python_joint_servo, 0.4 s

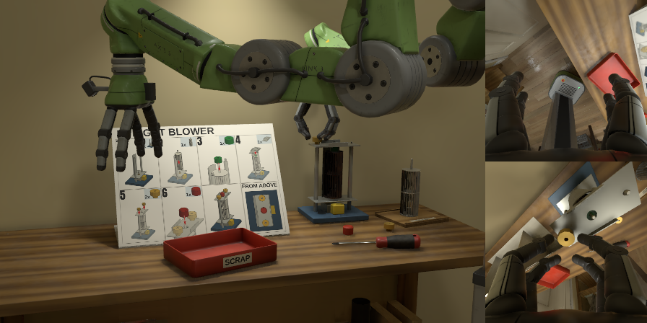R joints 22 29 48 30 127 147 -100, 587 -369 1084, -5 13 -99, -93 -37 0, 35, tips 19 -25 146, 18 25 147, -18 17 144, -18 -16 144. L joints 11 -8 88 34 116 152 -138, 516 279 1113, 0 0 -100, 45 -89 0, 126, tips 18 74 147, 18 -74 147, -18 -74 147, -18 74 147. Torso joints 846. Base. Camera -372 916 1298, 68 -71 -18, -72 -69 0
right.servo_j([0.376, 0.507, 0.831, 0.524, 2.225, 2.560, -1.748])
right.gripper.move(0.035)
right.move_thumb(0.019, -0.025, 0.146)
right.move_index(0.018, 0.025, 0.147)
right.move_middle(-0.018, 0.017, 0.144)
right.move_ring(-0.018, -0.016, 0.144)
left.servo_j([0.190, -0.141, 1.538, 0.601, 2.032, 2.658, -2.409])
left.gripper.move(0.126)
left.move_thumb(0.018, 0.074, 0.147)
left.move_index(0.018, -0.074, 0.147)
left.move_middle(-0.018, -0.074, 0.147)
left.move_ring(-0.018, 0.074, 0.147)
torso.move(0.846)
base.move(0.000, 0.000, 0.000)

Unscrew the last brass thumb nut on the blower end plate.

right.servo_j([0.385, 0.491, 0.626, 0.878, 2.254, 2.572, -0.780])
right.move_thumb(0.019, -0.026, 0.146)
right.move_middle(-0.018, 0.025, 0.146)
right.move_ring(-0.018, -0.025, 0.147)
